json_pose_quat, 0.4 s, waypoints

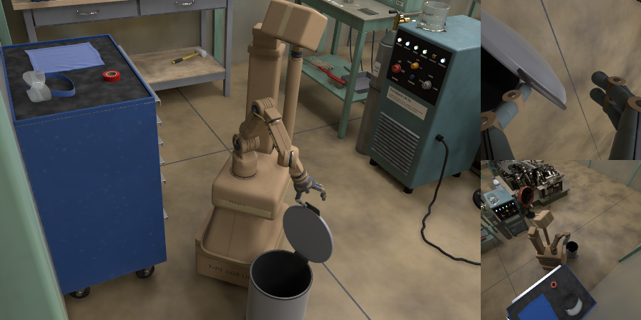R 208 320 631, -22 45 -87, -38 78 50, 59, tips 0 -37 122, 10 36 123, -10 36 123. Camera 1528 416 1711, -78 -23 -58, -31 95 5
{"arm": {"position": [0.208, 0.320, 0.631], "rotation": [0.056, 0.219, -0.941, -0.250], "gripper": 0.059, "thumb": [0.000, -0.037, 0.122], "index": [0.010, 0.036, 0.123], "middle": [-0.010, 0.036, 0.123]}}

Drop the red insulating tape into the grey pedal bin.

{"arm": {"position": [0.208, 0.321, 0.730], "index": [0.010, 0.037, 0.123], "middle": [-0.010, 0.037, 0.123]}}
